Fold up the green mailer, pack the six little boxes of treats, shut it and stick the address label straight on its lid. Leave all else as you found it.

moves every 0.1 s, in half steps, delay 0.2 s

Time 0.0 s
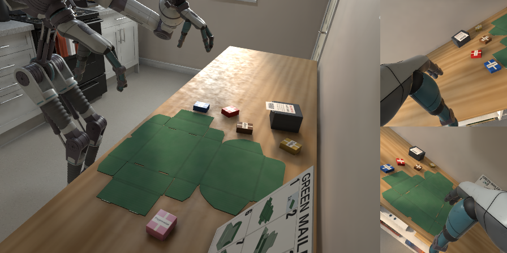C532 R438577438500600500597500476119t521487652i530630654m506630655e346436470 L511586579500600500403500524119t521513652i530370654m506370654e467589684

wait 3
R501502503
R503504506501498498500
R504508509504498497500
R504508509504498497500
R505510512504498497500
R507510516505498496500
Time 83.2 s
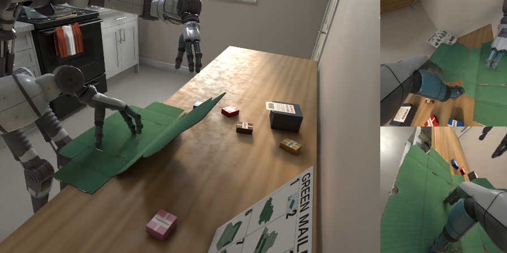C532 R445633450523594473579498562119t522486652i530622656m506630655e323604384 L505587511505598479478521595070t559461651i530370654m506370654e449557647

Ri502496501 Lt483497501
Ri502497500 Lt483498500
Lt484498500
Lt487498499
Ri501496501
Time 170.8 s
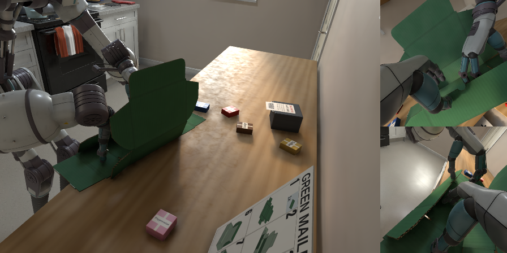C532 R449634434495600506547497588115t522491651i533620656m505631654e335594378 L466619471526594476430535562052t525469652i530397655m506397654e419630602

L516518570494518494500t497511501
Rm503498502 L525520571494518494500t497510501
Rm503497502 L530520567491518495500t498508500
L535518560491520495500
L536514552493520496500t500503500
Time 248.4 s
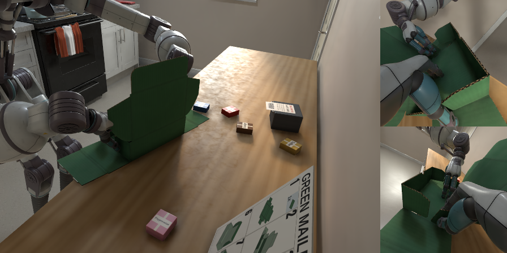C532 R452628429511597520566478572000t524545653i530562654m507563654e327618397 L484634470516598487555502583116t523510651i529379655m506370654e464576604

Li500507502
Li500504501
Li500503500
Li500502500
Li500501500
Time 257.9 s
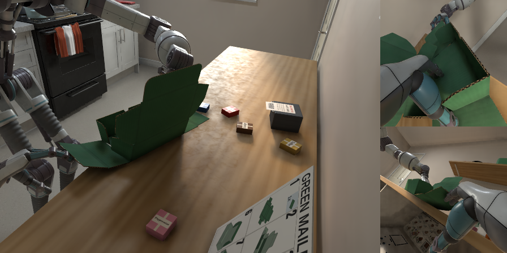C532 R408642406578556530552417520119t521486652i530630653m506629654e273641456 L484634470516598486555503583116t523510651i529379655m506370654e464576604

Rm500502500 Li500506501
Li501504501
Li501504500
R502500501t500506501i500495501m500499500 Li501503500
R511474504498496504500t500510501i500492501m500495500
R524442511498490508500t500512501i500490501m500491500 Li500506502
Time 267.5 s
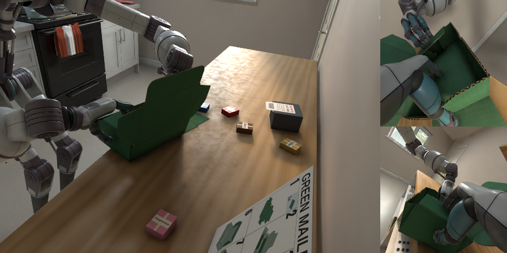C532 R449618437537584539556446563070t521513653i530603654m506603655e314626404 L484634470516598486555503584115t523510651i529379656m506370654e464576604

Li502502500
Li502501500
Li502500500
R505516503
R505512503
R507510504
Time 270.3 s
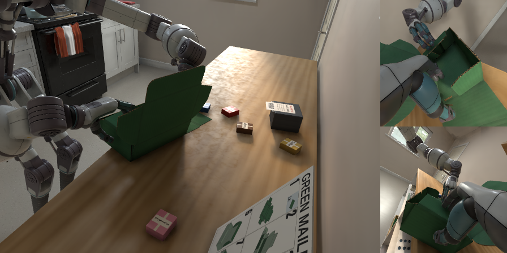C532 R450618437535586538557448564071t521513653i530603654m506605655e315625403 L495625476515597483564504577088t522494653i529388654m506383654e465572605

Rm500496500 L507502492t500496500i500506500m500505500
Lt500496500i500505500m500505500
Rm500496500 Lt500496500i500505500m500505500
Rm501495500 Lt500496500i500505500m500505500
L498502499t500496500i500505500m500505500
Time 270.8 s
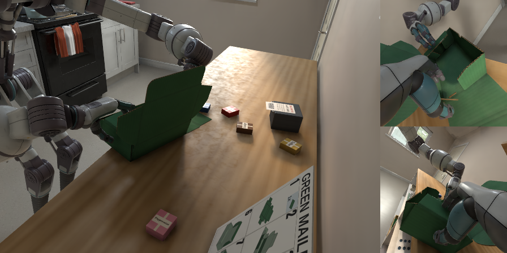C532 R450618437535586538557448564071t521513653i530603654m506605655e315625403 L497625474514597482568504573073t522487653i529396654m506391654e466572602

L497502496t500496500i500505500m500505500
Rm500494499 L496502495t500497500i500505500m500505500
L496502495t500497500i501505500m500505500
L496502495t500497500i501505500m500505500
L497502494t500496500i500505500m500505500
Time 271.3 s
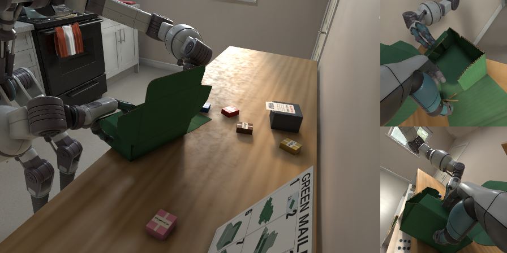C532 R450618437535586538557448564071t521513653i530603654m506605655e315625404 L496625474514597482568504574060t522482653i529404654m506399654e466572602

Rm501494500 Li500505500m500505500
L499500497t500496500i500505500m500505500
Rm501493500 Lt500496500i500505500m500505500
Lt500496500i500505500m500505500
Lt500496500i500505500m500505500
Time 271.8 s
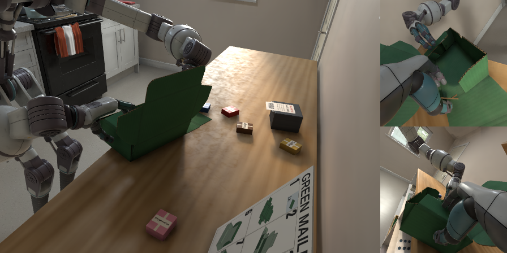C532 R450618437535586538557448564071t521513653i530603654m506605655e315625403 L496625473514597482568504574045t522476653i530413654m506408654e466572602

Rm501493499 Lt499496500i500505500m500505500
Lt499496500i500505500m500505500
Lt500496500i500505500m500505500
Rm501493499 Lt500495500i500505500m500505500
Lt500495500i500505500m500505500
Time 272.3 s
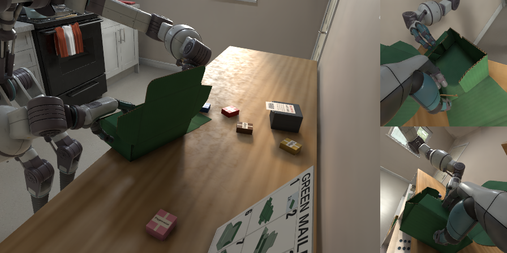C532 R450618437535586538557448564070t521513653i530603654m506604654e315625404 L496625473514597482568504574033t521472653i530420655m506415654e466572602

Lt500495500i500505500m500505500
Lt500495500i500505500m500505500
Rm500493500 Lt500495500i500505500m500505500
Lt500495500i500505500m500505500
Lt500495500i500505500m500505500
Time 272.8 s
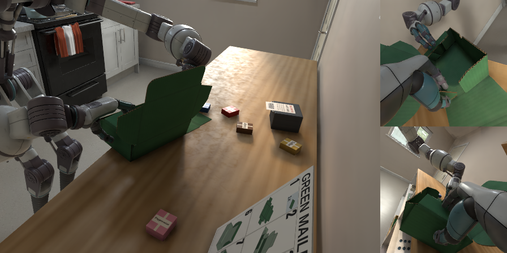C532 R450618437535586538557448564070t521513653i530603654m506603654e315625404 L496625473514597482568504574017t522464653i530429655m506424655e466572602

Lt500494500i500505500m500505500
Lt500494500m500505500
Lt499494500m500505500
Lt499497500m500505500
Lt500491497i500507497m500502498
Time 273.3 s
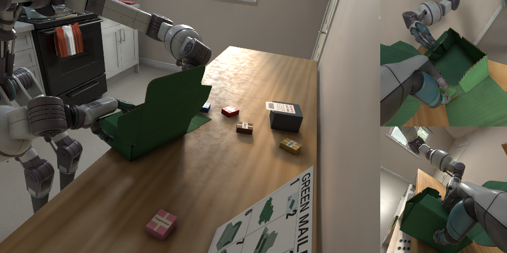C532 R450618438535586538557448564070t521513653i530603654m506603654e315625404 L496625473514597482568504574003t522457654i530435655m506431655e466572602

Rm500493499 L500502500t502479492i499516494m500504497
L497504501t504469486i498522489m500507495
L495506504t504469486i498523489m500507496
L493510505t504468486i497524489m500508496
Rm499496500 L492512507
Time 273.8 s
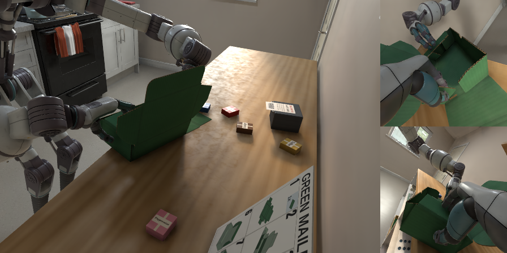C532 R450618438535586538557448564069t521513653i530603654m506601654e315625404 L495625473514597482568504574000t522453653i532437654m506435653e466572602

L492516507m501507497
Rm499497501 L493518508i497523489
Rm500498501 L492520507
L492522507
Rm500499501 L493524505
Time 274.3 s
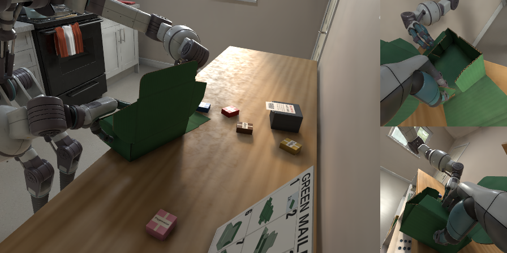C532 R450618438535586538557448564069t521513653i530603654m505601654e315625403 L494627474515597481567504574000t521454653i531437655m506436652e465573604

L495526504
Rm500500501 L495526504
hold
hold
Rm500501500
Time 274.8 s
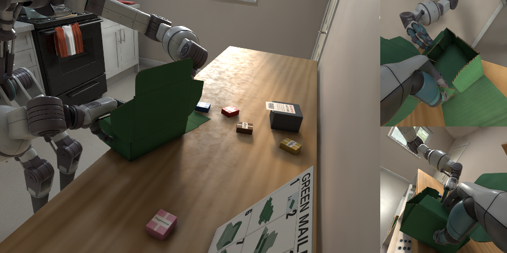C532 R450618437535586538557448564069t521513653i530603654m506601654e315625404 L493627475515597481567504574000t520453653i530437655m506436652e465574605

R504506500
R501500498m500502501 L496522503
R498494495 L496520503
R496490491m500502501 L497514501
R492488489
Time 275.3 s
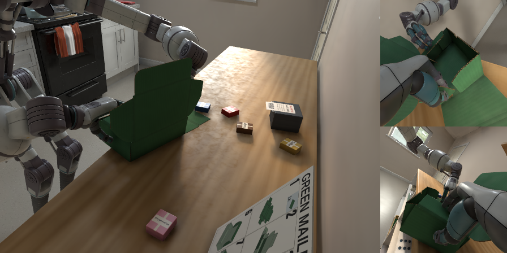C532 R449617437535586538557449564070t521513653i530603654m506603655e315625403 L493629475515597481567504574000t521453653i530437655m506436652e464575605

R491488488
R491492491
L500504500
hold
hold
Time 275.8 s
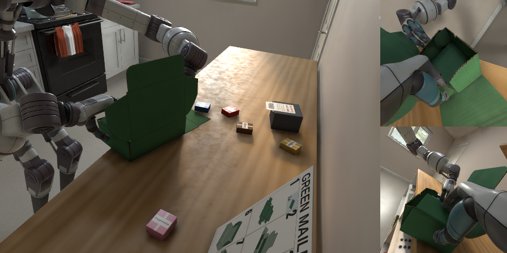C532 R447614435535586538557449564071t521513653i530603654m506604655e313623401 L493629475515597482567504574000t521453653i530437655m506436652e465574605

hold
hold
R503508504499502502500t500503500i500497500m500497499
R507514508t500506500i500495500m500495499
R507518508499502502500i500495500m500495500
R508518507t500505500i500495500
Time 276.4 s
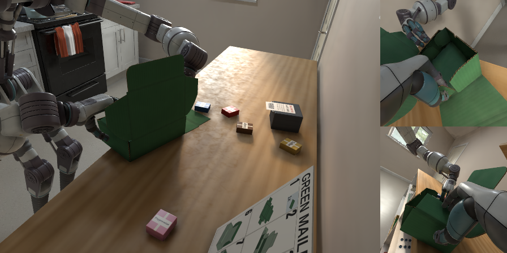C532 R448615435534586537558449564068t521514653i530601654m506604654e314623402 L493629475515597482567504574000t521453653i530437655m506436653e465574605

R504518505t500504500i500496500m500495500
R504520502498500504500i500497500m500495500 Lt503469486m500508496
R504522502494500506500m500495500
R503526499492500507500
R501530498491500509500
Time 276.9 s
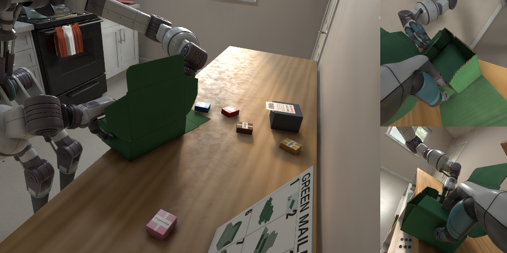C532 R449618436534586537559450563057t522521653i530597654m506600654e314624402 L493629475515597482567504574000t521453652i530437655m506436652e465574605

R499534497491500511500
Rm500495500
R504534502m500495500
Rt500503500i500497500m500498500
Rt501514498i500490499m500494499
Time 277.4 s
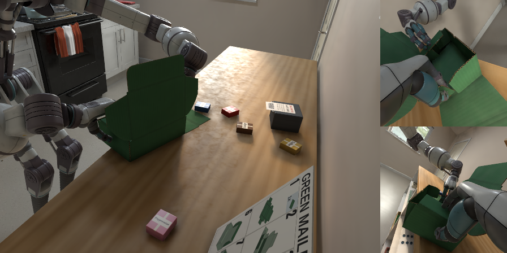C532 R448618436533588535559452565061t522521653i530601655m506604654e314623401 L493629475515597482567504574000t520453652i530437655m505436652e465575605

R505530503t502525495i500481498m500489499
Rt502529492i500475496m500486498
Rt501520495i500476497m500486499
Rt501513497i500480498m500488499
Rt500507499i500484499m500490500
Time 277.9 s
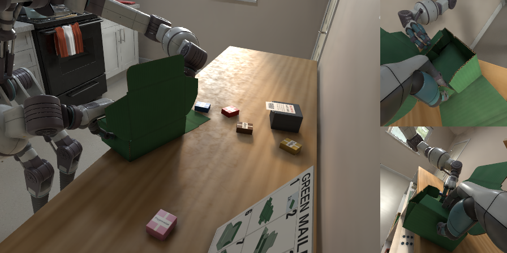C532 R448619436533587536559451564047t522535651i530600654m506604654e314623402 L493629475515597482567504574000t520453652i530437655m505436652e465575605

Rt500502500i500487500m500492500
Rt500498501i500491500m500493500
Rt499495501i500493500m500495500
Rm500494500
hold
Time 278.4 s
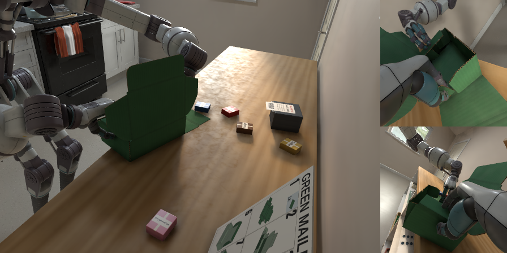C532 R448618436533588535559452564050t522532652i530600655m506604654e314623401 L493629475515597482567504574000t520453652i530437655m505436652e465575605

Rt500498500i500492500
Rt500500499i500491500m500493500
Rt500501500i500490500
Rt500503500i500490500
Ri500489499m500492500
Rt500503499i500489499
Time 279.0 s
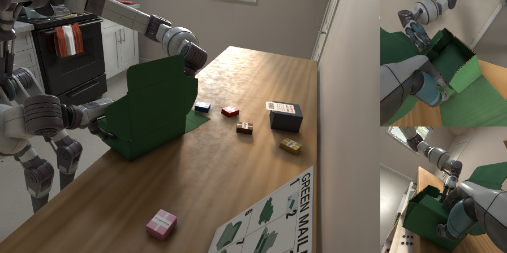C532 R448618436533587536559451564052t522530652i530600655m506604654e314623401 L493629475515597482567504574000t520453652i530437655m505436652e465575605

R505526503
R506506501494498511500t500497500i500492500m500494500
R506488501499498511500t500489501i500498500m500497500
R499480497497504510500t500485501i500503500m500499500
R491482495496510507500t500487501m500501500
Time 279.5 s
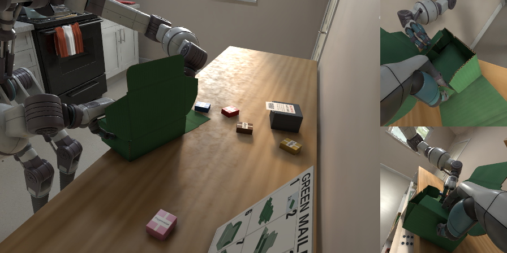C532 R448618436531588536560453565049t522529652i529597655m506601654e316623400 L493629475515597482567504574000t521453652i530437655m505436652e465575605

R490490497495508504500t500493500
Rm500501500
hold
hold
hold
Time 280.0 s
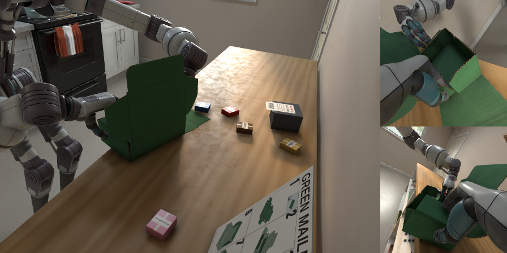C532 R447614435529590533564456563066t521515653i529601655m506601654e314620398 L493629475515597482568504574000t521453652i530437655m505436652e465574605

Rm501500501 Lt503470487m502509496
R498502499
hold
hold
R500504500
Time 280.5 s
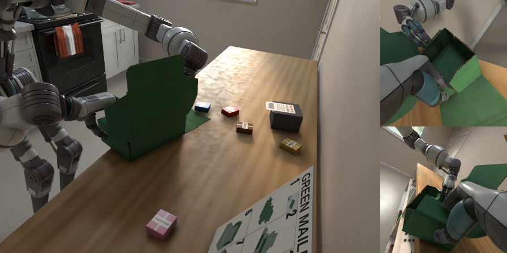C532 R447614435529590533564456563066t521515653i529601655m506602655e314620398 L493629475515597482568504574000t521453652i530437655m507436653e465574605

R499506502 L500508500e499494497
R499506502502500501500m500499499 L498510499
R500506500e494490515 Le494486494
Rm499499499e490480518 Le489480491
Rm499499500e488468518 L501508498e484472487
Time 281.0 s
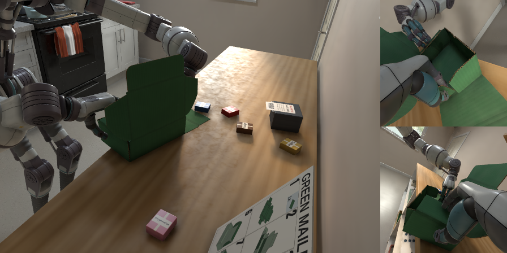C532 R447615435529590533565456562066t521515653i529601655m506602654e313620400 L493629475515597482568504574000t521453652i530437655m507436653e464573605

Re488468518 Le483474486
Re488466518 Le482470488
R500504500e490468518 L500508500e481472485
R500502500e492472514 L500506500e483476486
R500502500e494478511 L500506500e486482488
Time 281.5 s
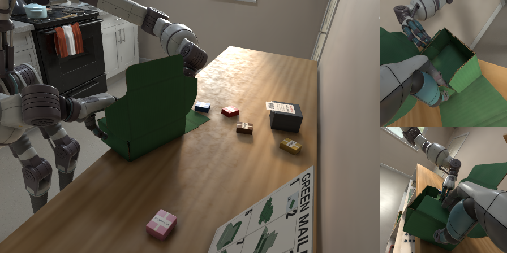C532 R447615435529590533564456562065t521515653i529601655m505601654e311611404 L493629475515597481568504574000t521453652i530437655m507436653e460564602

R501500498 L500504500
Rm501500501
hold
R503496499498500499500
hold
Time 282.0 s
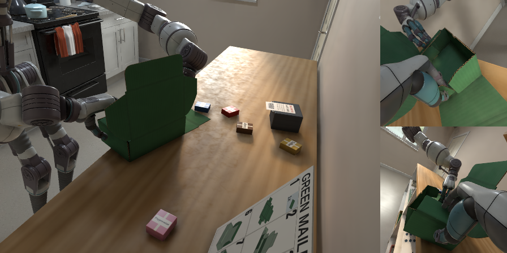C532 R447615435529590533565456562066t521515653i529601655m506601655e310608406 L493629475514597482568504574000t521453652i530437655m507436653e458562601

hold
hold
R493502505500512504500t500499500i500501500m500502499 L500504500
R485504510498524508500t500495500i500505500m500506499
R481502514497528510500t500492500i500508500m500510499 L500506500
R481500517499530511500t500490501i500510500m500513500
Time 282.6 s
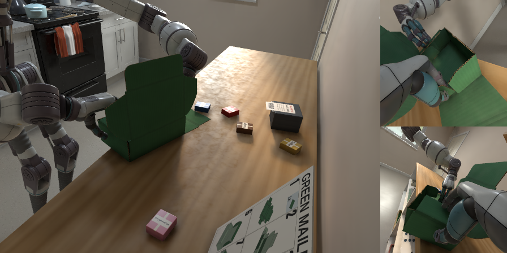C532 R446615436529591531569458559067t521514653i529601655m506603654e306608406 L493629475515597482568504574000t521453652i530437655m507436653e458562601

R482498520499530511500t500492500i500508500m499511500 L503508499
R482498520499530511500m499508500
R482498520500530512500
R483498523500530512500m501500500
R485496524501530510500m501497500e489522542
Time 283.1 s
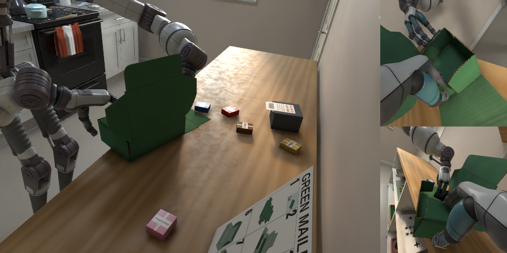C532 R440615441526594521588467535093t521503653i530613655m505620654e298611410 L493629475515597481568504574000t521453652i530437655m507436653e458562601

R487496523501532510500m501496500
R492496523502532508500m500496501
R493502526503530506500m500496501 L500508500
R496500523503530504500
R500500521504530502500m500496500
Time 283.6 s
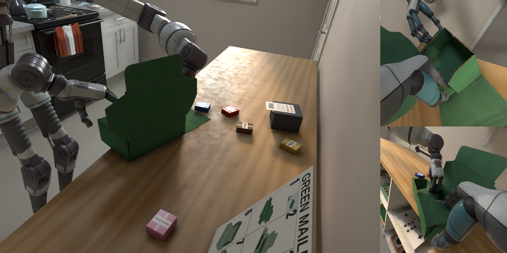C532 R436614446525595517596474509092t521503653i530613655m506617654e296618422 L493630475515597481568504574000t521453652i530437655m507436653e457562600

R501504519504530497500
R502506517502528492500m500497500
R504508514501526487500
R508508511499524486500
R510510508498522487500
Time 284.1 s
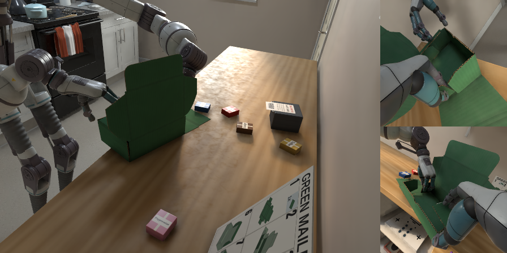C532 R436614451532594513594471482090t521503653i530613655m506613655e294626441 L493630475515597481568504574000t521453652i530437655m507436653e457562601

R512510502497516489500
R516512495490508490500 Li498523489m500509494
R518514487484504491500
R518510487486504497500m499501500
R518506492492504502500
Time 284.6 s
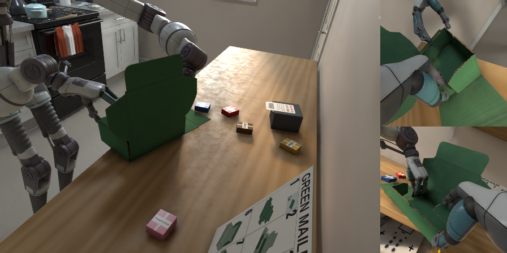C532 R440616451544590503586459470090t521502653i530613655m506612655e291630455 L493630475515597481568504574000t521453652i530437655m507436652e457562601

R517506494494506506500
R515506494496506507500m500501500
Rt500502501
R505502498
R503502499
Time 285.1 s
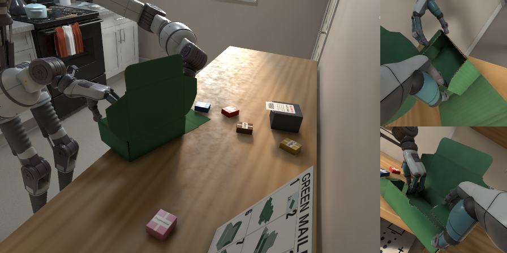C532 R443617449541591495586459469091t521501653i530613655m505613654e296631458 L493630475515597482568504574000t521453652i530437655m507436652e457562600

Rm501501500
R503504499499500502500t500504500i500498500m501499500
R506510501498500508500t500509500i500495500m500496500
R511518501496502516500t500514501i500491501m500494500
R511522501496504520500t500510501i500495501m500496500
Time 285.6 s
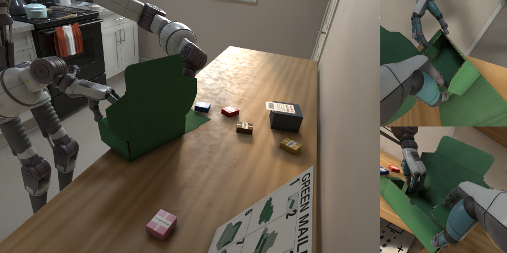C532 R444618449538592494587462469086t522505653i529610655m506612654e298631457 L493630475515597482568504574000t521453652i530437655m507436652e457562600

R509522500496504520500t500507500i500497500m500495500
R506524501494506519500t500502499i500500499
R505524498494506519500t500499499i500502499m500497500e535498487
R504516497t499501500i500500499m500496500
R504508497500502504500i500499500m500496500
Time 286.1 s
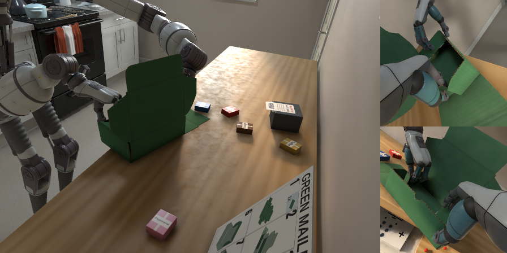C532 R444623449522597488591475467076t522510653i530606655m506609654e308632457 L493630475515597482568504574000t521453652i530437655m507436652e457562600

Rt499501500
hold
R499502497500498500500i500501500m500498500
R494502499501492503500t500498500i500503500m500501500
R488502498503484504500t500494500i500507500m500505500
